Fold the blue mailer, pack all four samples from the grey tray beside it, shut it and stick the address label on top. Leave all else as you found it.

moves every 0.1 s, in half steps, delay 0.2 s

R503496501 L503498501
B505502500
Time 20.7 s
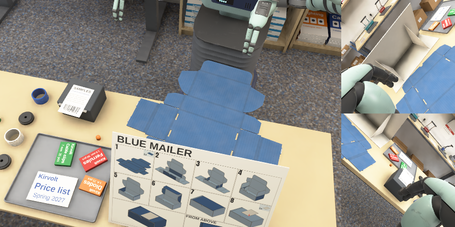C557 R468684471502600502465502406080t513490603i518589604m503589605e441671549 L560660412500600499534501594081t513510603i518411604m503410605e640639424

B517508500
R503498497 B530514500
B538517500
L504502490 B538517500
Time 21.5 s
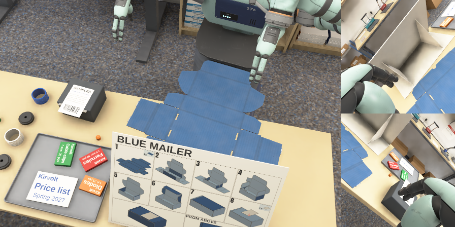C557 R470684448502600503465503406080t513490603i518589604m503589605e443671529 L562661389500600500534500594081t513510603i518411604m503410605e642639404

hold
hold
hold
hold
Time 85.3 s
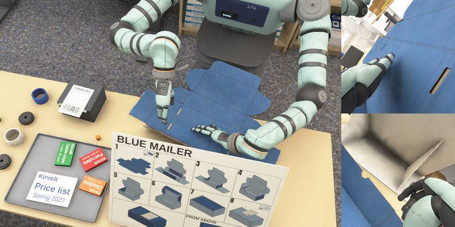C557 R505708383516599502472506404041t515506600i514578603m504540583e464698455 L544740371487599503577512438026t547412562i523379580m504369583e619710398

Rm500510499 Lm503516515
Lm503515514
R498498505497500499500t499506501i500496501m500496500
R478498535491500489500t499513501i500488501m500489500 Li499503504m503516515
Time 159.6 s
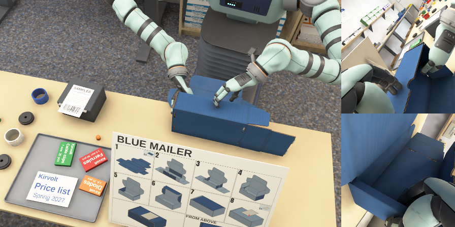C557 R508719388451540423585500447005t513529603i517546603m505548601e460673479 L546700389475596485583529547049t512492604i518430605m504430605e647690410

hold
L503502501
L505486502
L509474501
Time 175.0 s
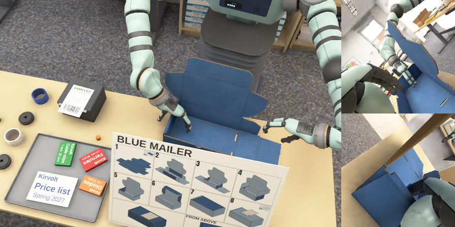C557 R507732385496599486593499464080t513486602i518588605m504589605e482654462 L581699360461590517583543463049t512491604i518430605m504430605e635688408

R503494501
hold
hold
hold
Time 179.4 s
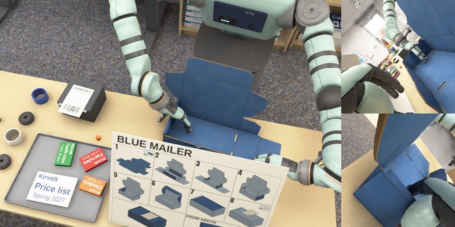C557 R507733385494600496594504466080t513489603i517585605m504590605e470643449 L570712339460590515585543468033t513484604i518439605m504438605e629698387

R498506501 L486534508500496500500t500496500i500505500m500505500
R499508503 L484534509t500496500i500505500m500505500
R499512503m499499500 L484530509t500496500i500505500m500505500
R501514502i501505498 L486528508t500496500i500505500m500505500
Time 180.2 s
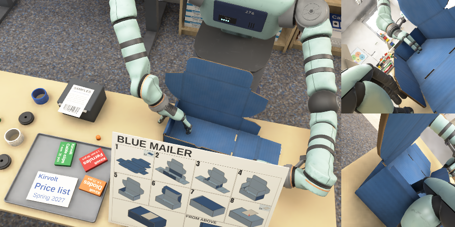C557 R507734385495600497594504466080t513489603i518586605m504590604e470645447 L564726341460591514586542470014t513476604i518450605m504450605e627708391

Rm499498503 L512498534t500496500i500506500m500505500
R501514502i499500500 L513496542t500495500m500504500
Ri499498501m499498503 L511498545t500495500
L505500543t500495500
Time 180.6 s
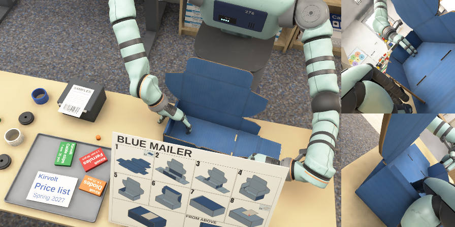C557 R507734385496600496594503466080t513489603i519592603m504590604e469646447 L565727348460591513586542471002t513471604i518457606m504456605e632713393

Ri500498501m499499503 L499498539t500495500
L494496537501502502500t500496499i500502499m500501499
L482496534t502484493i499511495m500505497
L474498531t504471485i498520490m501509495
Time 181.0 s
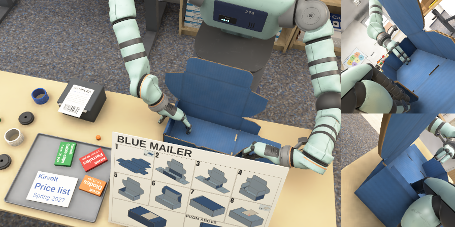C557 R507734385496600496594502466080t513489603i518590604m504589605e469646447 L566727357460591513586542471000t513467605i518458606m504458605e639719398

Rm498499502 L468498527t506464476i497525485m501512493
L466498521
L461498516t507470479
L459498511
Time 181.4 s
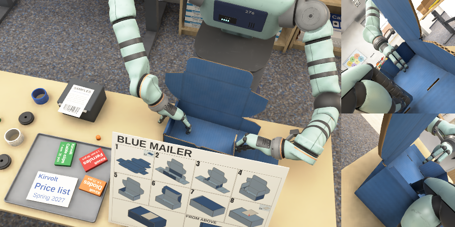C557 R507734385496600496594502466080t513489603i518589604m504589606e469646447 L560727364459590513585543470000t511459602i518462604m503461604e639722400

L459500506
Rm499500501 L465500504t507472481i497521487m501509494
L470500500
L476500495
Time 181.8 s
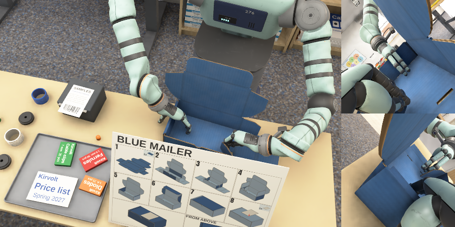C557 R507734385496600496594502466080t513489603i518589604m503589606e469646447 L552727366459590514585543470000t511459602i518462604m503461604e634723399

L485500495t506472480m501510494
Li497521486
hold
Lt507471480i497522486
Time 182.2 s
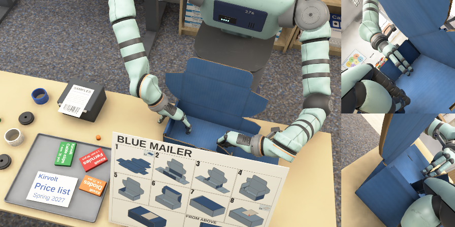C557 R507734385496600496594502466080t513489603i518589604m504590605e469646447 L547728365459590514585543470000t512459602i518462604m503461604e630722398

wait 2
L501500497
L502500495t506472481i497521487
Lm501509494
Rm498499502 Lt506473482i497520487
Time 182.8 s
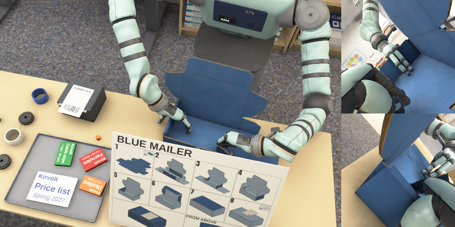C557 R507734385496600496594502466080t513489603i518589604m504590605e469646447 L548728365459590514585543470000t511459602i518462604m503461604e630722398

hold
Lt507471480i497522486m501510494
L504500500t507471479
L519500514502500506500
L537500526504500509500
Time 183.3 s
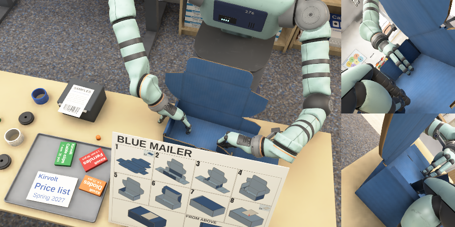C557 R507734385496600496594502466080t513489603i518589604m503590605e469646447 L548728365459590514585543470000t512459602i518462604m504461603e630722398

L553502523505500511500t507471480
L563500517505500513500
L570496507505500513500t507472480i497521486
L574496499505502511500
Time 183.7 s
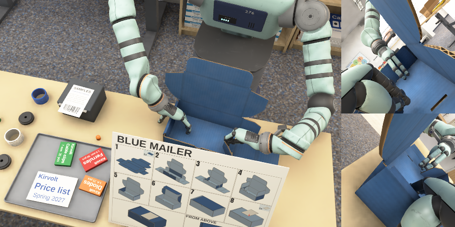C557 R507734385496600496594502466080t513489603i518589604m503590605e469646447 L555728369454588515583548471000t511458602i518462604m503461603e637726402

Rm499499501 L575496492504502509500t507471480i497522486
L575496488504500505500i497521486
L570498492503500503500
L564500503
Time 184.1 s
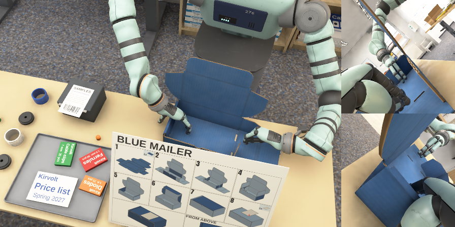C557 R507734385496600496594502466080t513489603i518589604m503590605e469646447 L571727369447583517578556472000t511459602i518462604m503461603e649728407

L558498523e538506527
Rm499499502 L549498540
L535498552
L521500559
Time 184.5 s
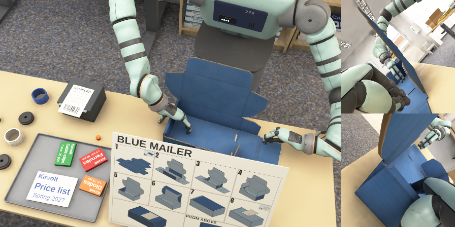C557 R507734385496600496594502466080t513489603i518589604m503589605e469646447 L585726371446582518577557473000t511458602i518462604m503461603e659728412

L504502555501502502500
L490502543
L478502529
Rm499500502 L468502518
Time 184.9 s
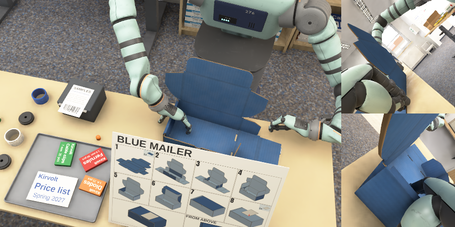C557 R507734385496600496594503466080t513489603i518589604m503589605e469646447 L590727382445582518577558473000t511458602i518462604m503461603e666731421

L461502510
L462504507
L477502503
hold
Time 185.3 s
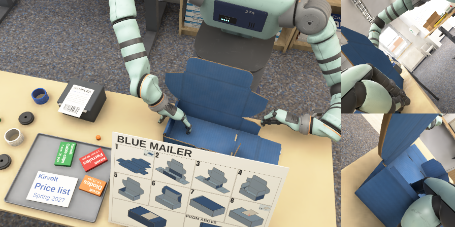C557 R507734385496600496594503466080t513489603i518589604m503590605e469646447 L584727387445582518577558473000t511458602i518462604m503461603e664733422

L500500500
hold
hold
L498498496
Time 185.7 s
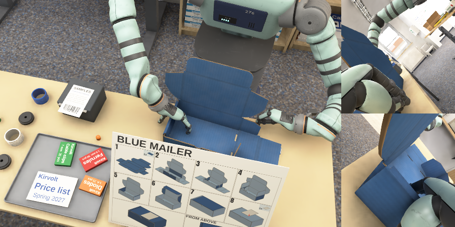C557 R507734385496600496594502466080t513489603i518589604m503590605e469646447 L581728388445581519577558473000t511458602i518462604m503461603e662734422

L496498486
L492498475
L486498467
L485498465
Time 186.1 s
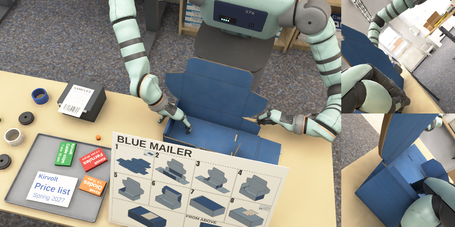C557 R507734385496600496594502466080t513489603i518589604m503590605e469646447 L581728386445581519577558473000t511458602i518462604m503461603e662734421

L483498466
L481498465
L478498468
L474498474
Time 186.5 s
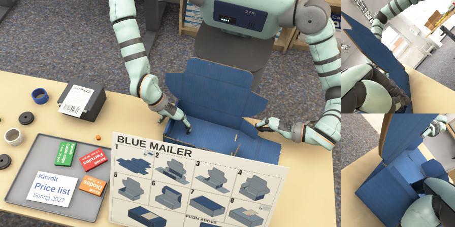C557 R507734385496600496594502466080t513489603i518589604m503590605e469646447 L578728379445581519577558473000t511458602i518462604m503461603e657732415

L467500479
L463500485
L462500492
L461498499
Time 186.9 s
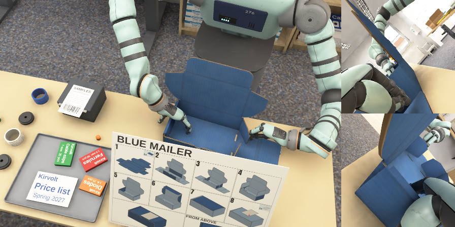C557 R507734385496600496594502466080t513489603i518589604m503590605e469646447 L572728373445581519577558473000t511458602i518462604m503461603e651730410

L461498506499498498500e467508494
L461498510
L461498515498500496500
L462496518498500494500
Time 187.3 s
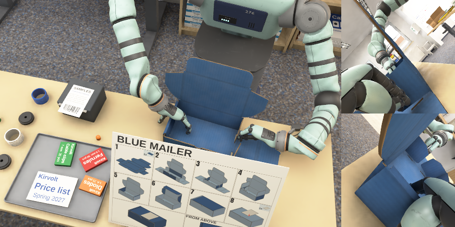C557 R507734385496600496594502466080t513489603i518589604m503590605e469646447 L563728373445582518577558473000t511458602i518462604m503461603e645731408

L469496520
L478498520498500496500
L486500523
L494500522501500497500
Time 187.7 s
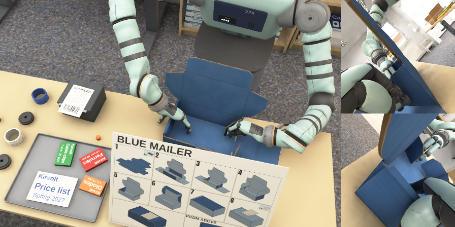C557 R507734385496600496594502466080t513489603i518589604m504590605e469646447 L555727377448584517579555472000t511458602i518463604m503461603e640732408

L499500513
L500498504500500500500
hold
hold
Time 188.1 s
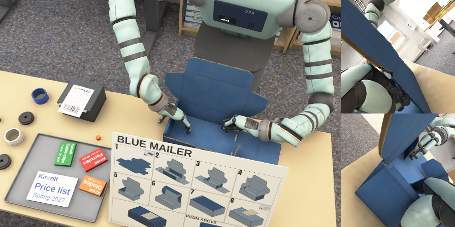C557 R507734385496600496594502466080t513489603i518589604m503590605e469646447 L554728381450585517580553472000t511458602i518463604m503461603e641733409

R497500499t500503501i500497501m499497501 L498486494499500492500
R496484500504500505500t500505501i500495501m500495500 L495472489495500483500
R496476500501500502500e498494505 L496462486492500482500
R495472504t500506500i500494500m500497499 L499456487494500485500
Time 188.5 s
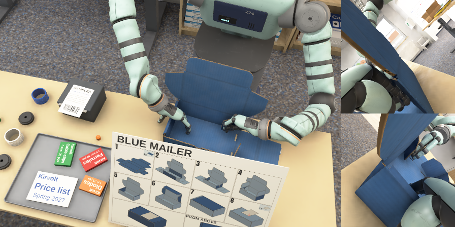C557 R506734385496600497594503466080t513490603i518589604m503590606e469646447 L553727380452586517581551472000t511458602i518463604m503461603e641731407

R494474507t500506500i500495500m500495500 L503452488495500489500
R494482507500502500500t500506500i500495500m500495500 L510452483
R495488504499500498500t500506500i500495500m500495500 L518458475499500498500
R496492502t500506500i500495500m500495500 L528468473
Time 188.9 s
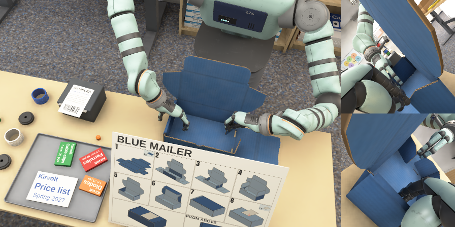C557 R505728385495600497594504466070t513498604i518580605m503583605e469643450 L554717376462592512587540470000t511458602i518463604m503461603e640721399

R496494502t500506500i500495500m500495500 L547476472502500506500
Rt500506500i500495500m500495500 L564480466504500509500e526496504
R500498504t500505500i500495500m500495500 L573486462503500512500
Rt500505500i500495500m500495500 L572492461503500512500
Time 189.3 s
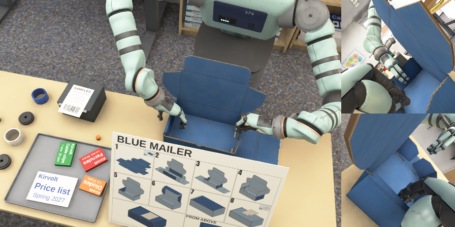C557 R504727385496600497594503466057t513505604i518574605m503576605e468642451 L562710370460591514586542470000t511458602i518463604m503461603e643715397

Rt500505500i500495500m500495500 L571500461505500513500
Rt500505500i500495500m500495500 L571510463505500513500
Ri500495500m500495500 L574522464505500513500
Rt500504500i500495500m500495500 L570530470505500513500
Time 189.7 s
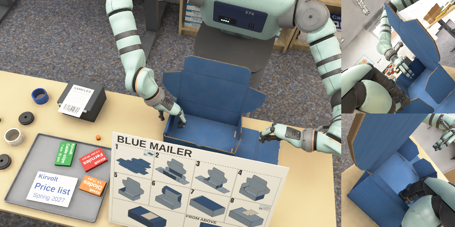C557 R504727385496600497594503466045t513511604i517567605m503570605e468642451 L577709361452586516581551472000t511458602i518463604m503461603e650714399

Ri500495500m500495500 L543520484
Rt500504500i500495500m500495500 L514506496501500502500
Rt500504500i500495500m500495500
Rt500504500i500495500m500495500
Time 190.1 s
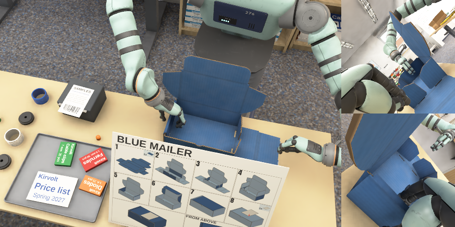C557 R504727385496600497594503466034t513516604i517561605m503564605e468642451 L589714355445581519577558473000t511458602i518463604m503461603e655715401

Rt500504500i500495500m500495500
Rt500504500i500495500m500495500
Rt500504500i500495500m500495500 L500498504
Rt500504500i500495500m500495500 L498498505
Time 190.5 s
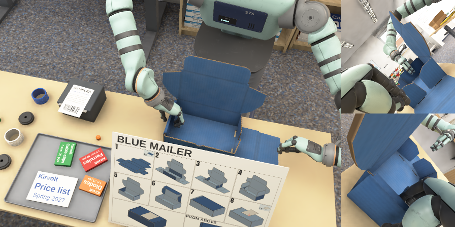C557 R504727385496600497594503466023t513520604i517555605m503558605e468642451 L589714355445581519577558473000t511458602i518463604m503461603e655715401

Rt500504500i500495500m500495500 L498496505
Rt500504500i500494500m500495500
Rt499504500i500494500m500495500
Rt499505500i500494500m500495500
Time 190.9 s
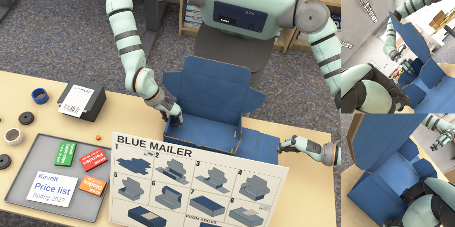C557 R504727385496600497594503466013t513525604i517549606m503551605e468642451 L589714356445582519577558473000t511458602i518463604m503461603e655715401

Rt500501500i500499499m500495500 L501500502t506472481i497520487
R497498503498500496500t500499500i500499499m500494500 L508510499499500503500t504485491i499509494m500500498
R494500502498500494500t501509497i500491497m500497498 L516518497500500506500t502513502i500486502m499480503
R494500502498500494500t503526490i499484493m500494496 L517522495503500507500t502532503i502470502m499469502
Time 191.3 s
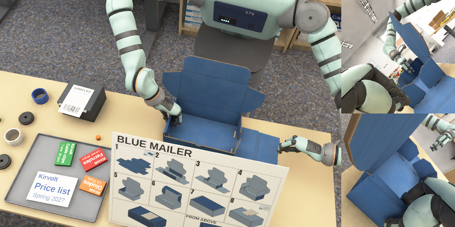C557 R504727385496600497594502467007t513526605i517545606m503546606e468642451 L589714355445581519577558473000t511458602i518462604m503461603e655715401

R497500503500502494500t505539479i498477487m501491493 L514522492502500506500t502535504i501469501m500472502
R498500505499500492500t506541476i497475485m501489494 L508520494502500504500m501483500
R498502505497500493500m501490494 L504518500502500504500
R497502503498500494500i497474484 L502516504
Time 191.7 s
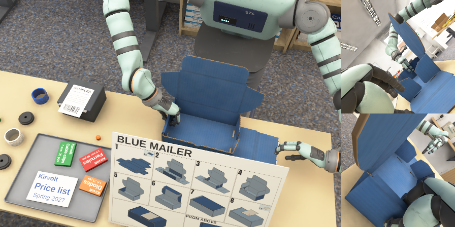C557 R503727385501600496594498466003t512528604i517543606m504544604e465644452 L593720354441578520574562474042t513487605i518433606m502432606e655717402

R497504503498500496500t506538477m498489493 L499516503501500502500
R498504505498500494500 L499516503501500502500
R498504505 L499512503
R498504505 L499506503
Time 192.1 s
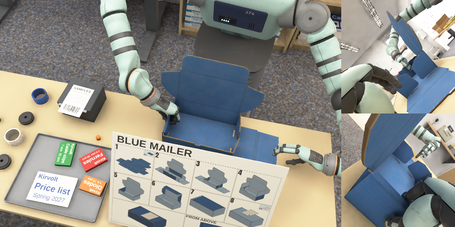C557 R503727385505600493594493466003t513529604i518543606m508545604e463646453 L593724354439577521572564475053t513493605i518428605m503427606e654719403

Rt506537478m497487493
hold
R498504505499500498500
Rm502488493
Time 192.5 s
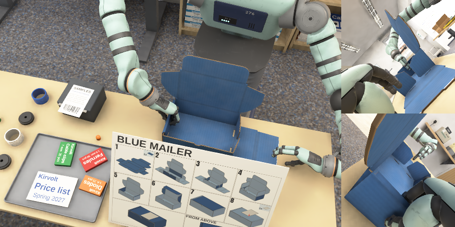C557 R503728385506600493594492466003t512529604i518544606m503546605e462647454 L593726354439577521572564475053t513493605i518428605m503427606e653720403

L498496501
R498502501501498502500
R500498504496496506500 L494496500501496502500
R500492506492494512500 L490498498501492502500
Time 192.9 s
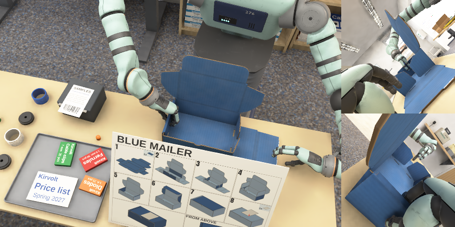C557 R503728386507599493594491466003t512529604i518544606m501546605e461647454 L593726353439577521572564475053t513493605i518428605m503427606e653720403

R501488508489492515500 L491498499498492501500
R504486509489494515500 L494496502498492501500
R505484511486496513500i497472483
R504484514482496510500 L499498503500498500500
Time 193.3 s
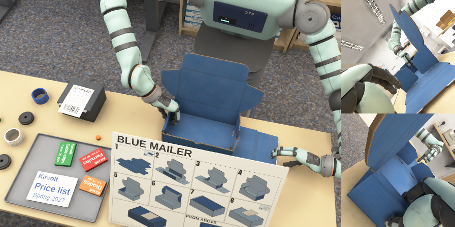C557 R503726386498599487596498471003t513529604i518544606m502545604e463644455 L591726353438576518573565479053t513493605i518428605m503427606e653721404

R504486514481498506500 L498498501
R504490514483500505500
R502492510
R500494504496500502500
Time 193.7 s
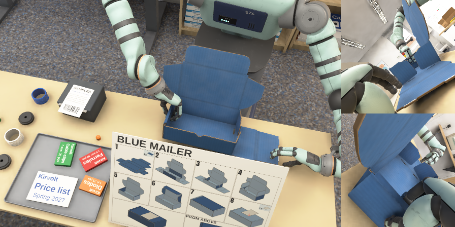C557 R504724388493596474596500473003t513529604i518544606m502545604e462640459 L591726353437576517573565480053t513493605i518428605m503427606e653722405

hold
hold
hold
hold
L482496510
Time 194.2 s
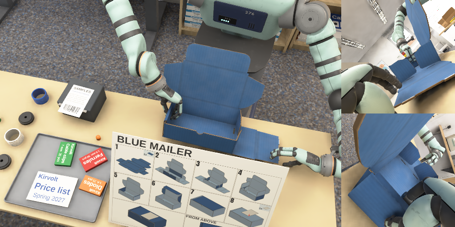C557 R504723388492595471596500472003t513529604i518544606m502545604e462639461 L591726352437576517573565480053t513493605i518428605m503427606e653722405

L465498515
L463498516
L466498517
L471496514
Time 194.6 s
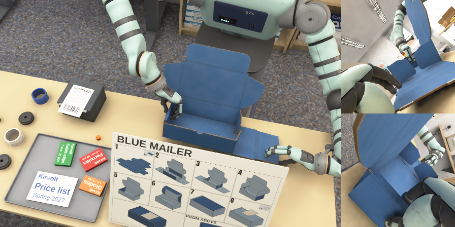C557 R504723388492595471596500472003t513529604i518544606m502545604e462639461 L586726354437576517573565480053t513493605i518428605m503427606e652723405

R501498502 L477496512
R501498502502500499500 L486498508500500500500
R500498500506500500500 L493498505
R498502496512500497500
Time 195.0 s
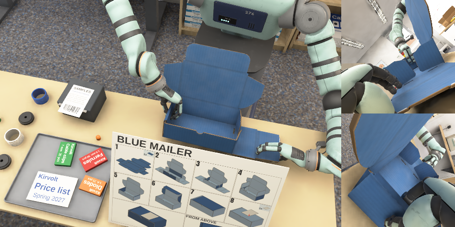C557 R504723388492595471596500473003t513529604i518544606m502545604e462639461 L581726357437576517573565480054t513494605i518428605m503427606e650726406

R498506490517500495500
R496510491519500494500
R496512491520500496500 Lt500500499
R496514491520500496500
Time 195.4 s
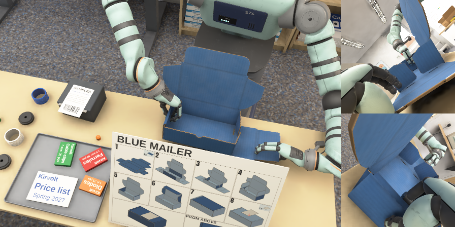C557 R503725387495598482596500473003t513529604i518544606m502545604e463640458 L580726357437576517573565480054t513494605i518428605m503427606e650726406

R497514493517502495500t505537478i497471482m502490495
R498508496510502498500
hold
R498504501500500500500
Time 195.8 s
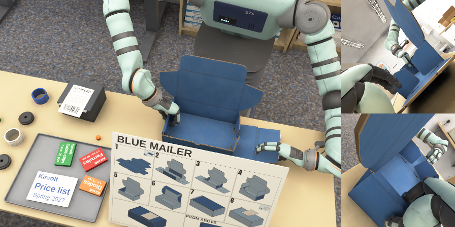C557 R503727386499600495596500472003t513529604i518544606m501545604e465644452 L580726357437576517573565480054t513494604i518428605m503427606e650726406

Lt501499500
L498498501t501499501
Rt503530486i498478488m503491496
R500502500501500502500t501511497i499492497m501497499
